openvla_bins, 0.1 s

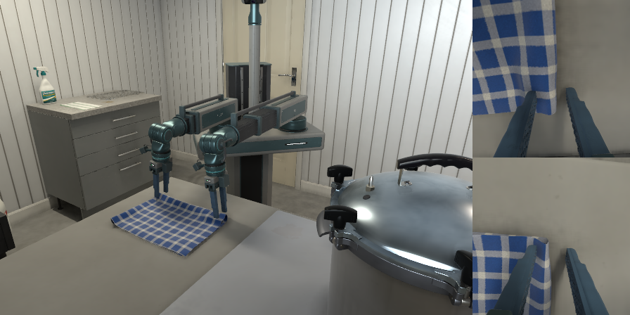R -286 130 1275, -8 90 42, 55 -31 77, 36. L -54 183 1130, 9 95 30, 54 -30 79, 36. Camera 597, -1 -94 -35

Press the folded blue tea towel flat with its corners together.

128 128 128 128 128 128 115 128 128 128 128 128 128 116
